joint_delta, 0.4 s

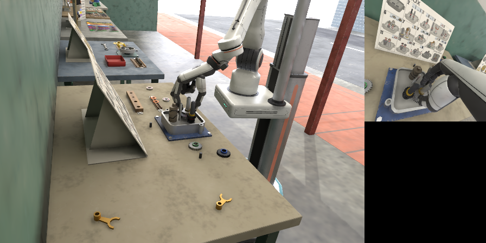R joints -54 0 132 -66 53 95, 419 291 83, 2 5 -100, 95 -31 0, 34, tips 21 40 176, 34 93 178, 9 98 178, -14 59 85, -31 58 76. Torso joints 463. Base. Camera 653 1309 534, -19 -87 -45, -98 16 9

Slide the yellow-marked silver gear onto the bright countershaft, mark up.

R500500500500500499510t501494500i500506500m500501500r500499509l500497509 B500500500
